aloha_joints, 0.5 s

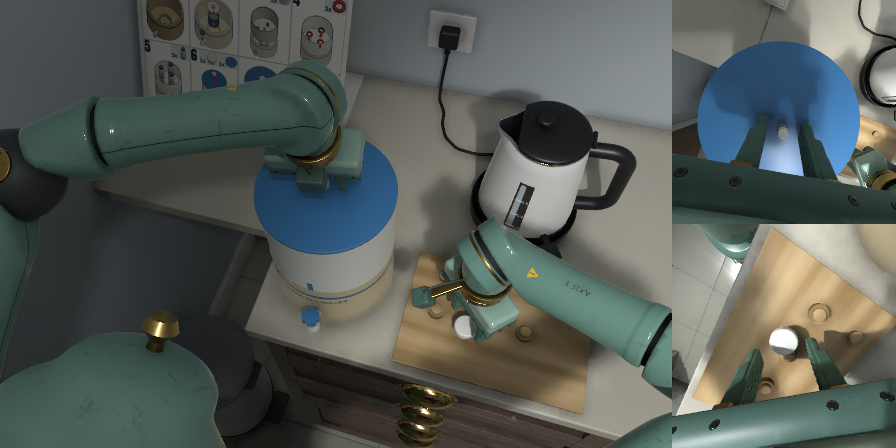R joints 102 62 -109 119 -122 92 84, 405 -288 65, 0 0 -100, 81 58 0, 50. L joints 119 -1 -93 76 133 -107 111, 493 -69 274, 26 0 -97, 0 -100 0, 35. Torso joints 354. Camera 60 -184 919, 49 12 -86, 14 -99 -6
[2.076, -0.022, -1.627, 1.320, 2.315, -1.874, 1.936, 0.32, 1.778, 1.088, -1.899, 2.078, -2.122, 1.603, 1.463, 0.46, 0.354]

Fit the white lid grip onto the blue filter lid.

[2.177, 0.066, -1.605, 1.335, 2.472, -1.976, 1.919, 0.40, 1.776, 1.078, -1.918, 2.068, -2.118, 1.581, 1.472, 0.46, 0.359]
